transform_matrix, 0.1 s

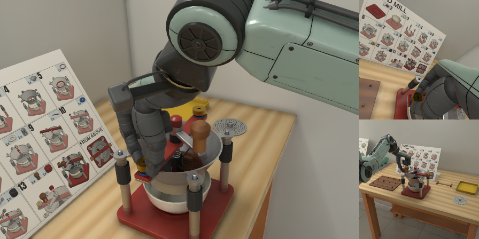R 667 170 187, -1 0 -100, 96 -29 -1, 7, tips 20 38 148, 22 77 150, 8 52 80, -13 49 71. Base. Camera 386 444 482, 53 -68 -50, -80 -61 -2
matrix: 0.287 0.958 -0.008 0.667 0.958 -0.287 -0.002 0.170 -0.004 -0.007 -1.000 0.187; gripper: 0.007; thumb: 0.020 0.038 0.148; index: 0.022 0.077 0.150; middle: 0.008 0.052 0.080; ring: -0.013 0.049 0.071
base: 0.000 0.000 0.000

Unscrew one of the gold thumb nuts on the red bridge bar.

matrix: 0.017 1.000 -0.003 0.668 1.000 -0.017 0.005 0.171 0.005 -0.003 -1.000 0.187; gripper: 0.000; thumb: 0.021 0.053 0.144; index: 0.024 0.062 0.146; middle: 0.008 0.052 0.076; ring: -0.013 0.050 0.069
